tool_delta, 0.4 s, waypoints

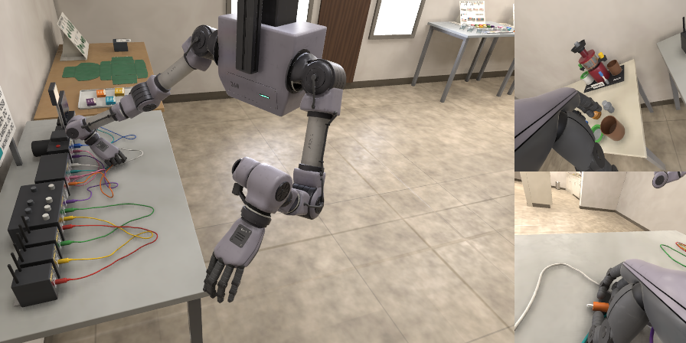R -562 898 1311, 10 94 33, 88 7 -46, 10, tips 16 29 108, 22 63 110, 5 44 74, -11 41 66, -27 38 60. L -22 635 514, 0 100 0, 63 0 78, 96, tips 15 12 123, 26 -106 124, 5 -106 125, -16 -106 122, -40 -102 103. Base. Camera 897, 4 57 82, 100 -6 0

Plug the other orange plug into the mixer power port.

R493504499499500501499t499500500i500500500m500500500r500500500l500500500 L500500500t500500500i500500500m500500500l500500500 B500500500
